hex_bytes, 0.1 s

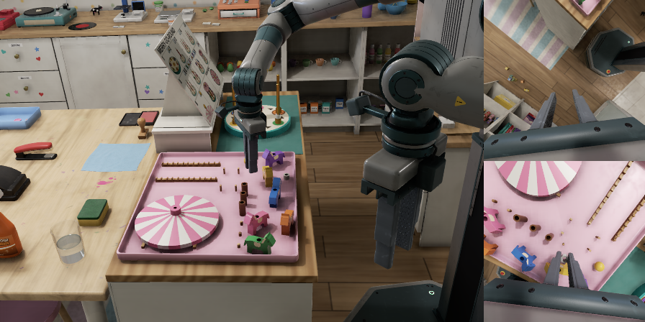R -9 742 1238, -1 100 0, -34 0 94, 17. L 192 476 550, 0 100 0, 71 0 71, 42. Base. Camera 1570, -3 50 86, 100 5 0

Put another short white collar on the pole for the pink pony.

7AF8A072C800800800FFF800800800800800800ACC800800800
